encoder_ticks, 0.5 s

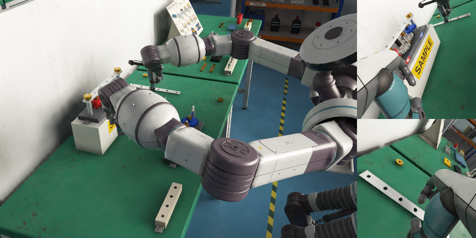R joints 132 26 -98 65 63 -107 117, 944 -258 38, -1 -5 -100, 13 -99 4, 21, tips 24 29 133, 25 88 135, 9 54 93. L joints -29 124 70 88 116 -52 -20, 848 298 154, 5 -4 -100, -70 71 -7, 16, tips 24 -33 133, 26 -84 135, 9 -54 93. Torso joints 280. Base. Camera 265 1194 877, 30 -78 -55, -93 -36 0
3548,2340,928,2792,2763,828,3379,21,24,29,133,25,88,135,9,54,93,1721,3454,2840,3053,3370,1454,1817,16,24,-33,133,26,-84,135,9,-54,93,280,0,0,2048

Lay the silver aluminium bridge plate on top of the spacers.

3529,2317,925,2703,2753,839,3376,22,24,29,133,26,88,135,8,54,93,1721,3454,2840,3053,3371,1454,1817,16,24,-33,133,26,-84,135,9,-54,92,280,0,0,2048
